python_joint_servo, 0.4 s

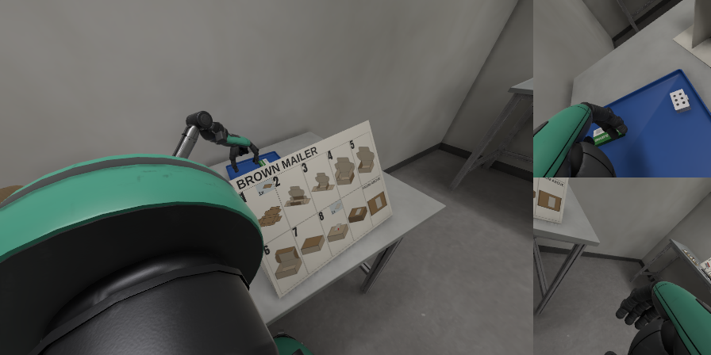R joints 12 37 14 132 62 -87 -9, 441 -240 954, 14 10 -98, 81 56 17, 42, tips 15 18 124, 21 75 125, 4 75 125, -12 76 122, -28 78 109. L joints -23 43 66 106 72 -87 -25, 306 599 918, -1 -1 -100, -100 -3 1, 66, tips 15 -7 125, 24 -87 126, 7 -88 125, -10 -41 66, -22 -39 59. Torso joints 224. Base. Head 57 34. Camera 113 75 1286, 36 69 -63, 83 -54 -12
right.servo_j([0.214, 0.651, 0.237, 2.311, 1.076, -1.520, -0.161])
right.gripper.move(0.042)
right.move_thumb(0.015, 0.018, 0.124)
right.move_index(0.021, 0.075, 0.125)
right.move_middle(0.004, 0.075, 0.125)
right.move_ring(-0.012, 0.076, 0.122)
right.move_little(-0.028, 0.078, 0.109)
left.servo_j([-0.396, 0.758, 1.154, 1.852, 1.255, -1.515, -0.431])
left.gripper.move(0.066)
left.move_thumb(0.015, -0.007, 0.125)
left.move_index(0.024, -0.087, 0.126)
left.move_middle(0.007, -0.088, 0.125)
left.move_ring(-0.010, -0.041, 0.066)
left.move_little(-0.022, -0.039, 0.059)
torso.move(0.224)
base.move(0.000, 0.000, 0.000)
head.move(0.999, 0.601)

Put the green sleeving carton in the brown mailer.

right.move_index(0.021, 0.076, 0.125)
right.move_middle(0.004, 0.075, 0.126)
right.move_little(-0.027, 0.078, 0.109)
left.servo_j([-0.171, 1.070, 0.822, 1.383, 1.377, -1.356, -0.633])
left.move_thumb(0.015, -0.006, 0.125)
left.move_little(-0.021, -0.039, 0.059)
